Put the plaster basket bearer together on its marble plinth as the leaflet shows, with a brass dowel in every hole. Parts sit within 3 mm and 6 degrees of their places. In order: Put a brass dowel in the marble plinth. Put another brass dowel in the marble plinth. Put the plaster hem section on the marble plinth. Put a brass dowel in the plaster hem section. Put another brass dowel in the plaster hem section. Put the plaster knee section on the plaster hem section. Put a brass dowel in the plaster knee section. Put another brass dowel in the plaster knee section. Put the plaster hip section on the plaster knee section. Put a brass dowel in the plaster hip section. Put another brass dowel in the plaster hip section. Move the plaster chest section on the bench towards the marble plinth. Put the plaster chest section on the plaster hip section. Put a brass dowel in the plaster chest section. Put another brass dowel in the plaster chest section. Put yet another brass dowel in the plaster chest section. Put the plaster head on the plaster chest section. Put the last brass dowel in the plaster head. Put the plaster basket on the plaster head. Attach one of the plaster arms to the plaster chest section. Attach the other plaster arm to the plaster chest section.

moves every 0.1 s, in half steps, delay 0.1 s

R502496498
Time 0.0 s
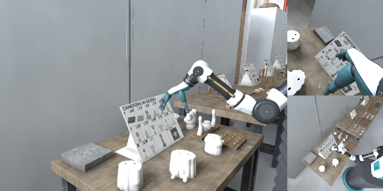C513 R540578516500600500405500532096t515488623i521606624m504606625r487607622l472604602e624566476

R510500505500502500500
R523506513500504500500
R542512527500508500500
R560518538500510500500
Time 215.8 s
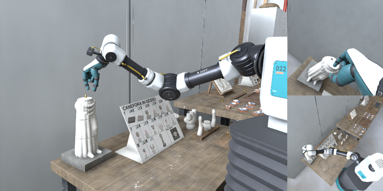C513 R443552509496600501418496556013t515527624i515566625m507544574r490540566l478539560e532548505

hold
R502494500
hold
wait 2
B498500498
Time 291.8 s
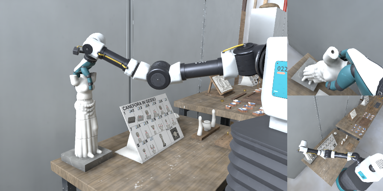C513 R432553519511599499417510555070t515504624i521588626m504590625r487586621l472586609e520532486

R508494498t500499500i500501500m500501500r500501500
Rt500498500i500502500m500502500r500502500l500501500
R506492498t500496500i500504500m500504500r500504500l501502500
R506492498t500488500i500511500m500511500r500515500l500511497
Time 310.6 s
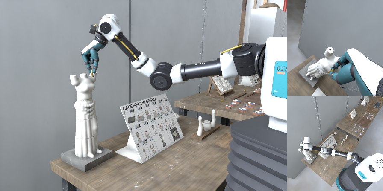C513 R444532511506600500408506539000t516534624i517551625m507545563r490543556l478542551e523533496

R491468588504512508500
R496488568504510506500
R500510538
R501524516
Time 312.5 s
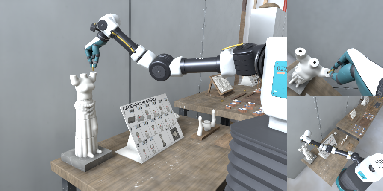C513 R440528534500600500413500549000t516534624i517551626m507545563r490543556l478542551e523526500

R506508498
R506508498
R504508498
R504508498
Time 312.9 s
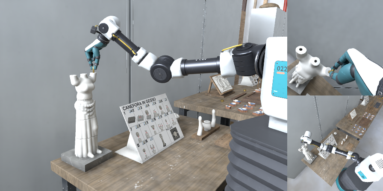C513 R440531534500600500413500549000t516534624i517551626m507545563r490543556l478542551e524528502

R504508498
R506508498
R506508500
R504508498
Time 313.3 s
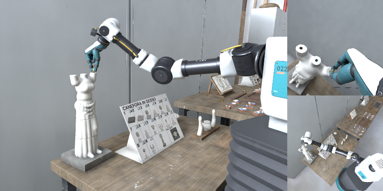C513 R440533534500600500413500549000t516534624i517551626m507545563r490543556l478542551e526530504

R504508498
R504496498
hold
hold
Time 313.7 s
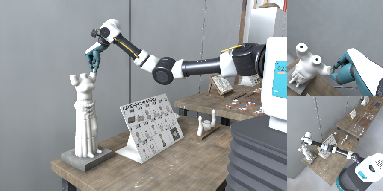C513 R440534535500600500413500549000t516534624i517552626m507545563r490543556l478542551e526530505

hold
hold
hold
Rt502510497i500496498
R504494498t501504499i500498499
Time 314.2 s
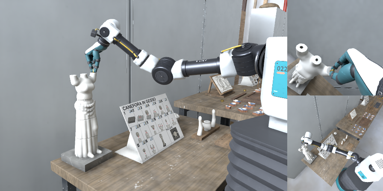C513 R440534535500600500413500549000t516534624i517552626m507545563r490543556l478542551e526530504

Rt500499500i500501500
R504490498t500498500i500503501
R504472496t500496500i500505501
R504454494t500489500i498518501m500499504r500499502l500499501
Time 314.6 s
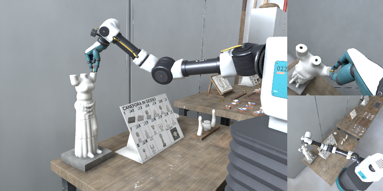C513 R440533535500600500413500549003t516531624i517553626m507545563r490543556l478542551e526530504

R505450484i498517499m500499506r500498506l501498505
R506460470500498502500t499496500i498513499m500500506r500499504l500498504
R507478444502492502500t499504500i499503499m500500504r500497504l501498504
R511498421502488500500m500501503r500498504l500499504
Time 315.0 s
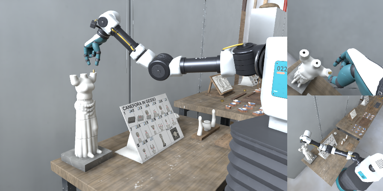C513 R441525530499600500412499548019t515523624i515569626m507544569r490542561l478540555e522525499

R518524401502486498500i500497500m500500502l501499504
R525544393502486496500m500500502l500500503
R530566398502484492500m500500502r500500502
R534584406501484490500r500501501
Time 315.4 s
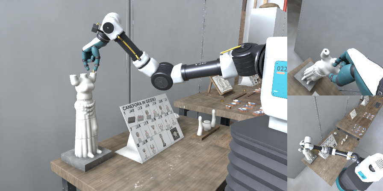C513 R444531510500600503408499539013t515527624i515567626m507544571r490539565l478539559e525535499

R535596422501486490500m500500502r500501501
R536604432500486492500
R536608436502486494500
R538610438502484498500
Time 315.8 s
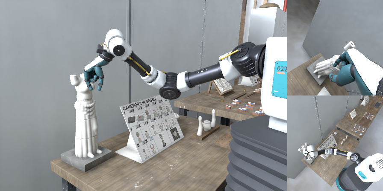C513 R451552495506600505404504529013t515527624i515566626m507544574r490540566l478539559e533547505

R542608440500484500500
R547606445498482502500
R551604447496480502500
R555604449496480502500
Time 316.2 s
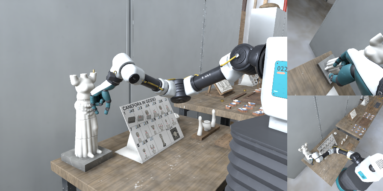C513 R459575483505600507402503517013t515527624i515566626m507544574r490540566l478539559e545555514

R559604451496480502500
R563600456494480502500
R567594460494480504500
R568584466494480504500
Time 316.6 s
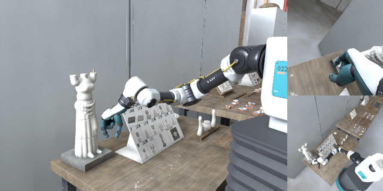C513 R472596474503600504400502503013t515527624i515566626m507544574r490540566l478539559e557560520

R562570472494482504500
R547550481494488502500
R527526488496494502500
hold
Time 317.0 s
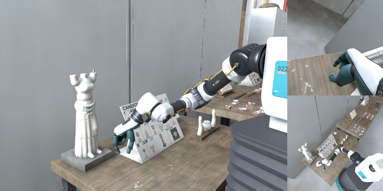C513 R482609470500600500400500493013t515527624i515566626m507544574r490540566l478539559e569565524

hold
hold
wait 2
R498498498
hold
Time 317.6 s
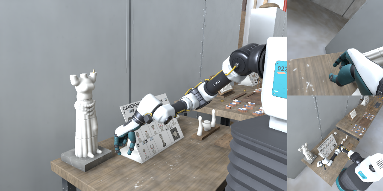C513 R483610469500600500400500492013t515527624i515566626m507544574r490540566l478539559e570565524

hold
R500498498
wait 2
B498500498
B494501490
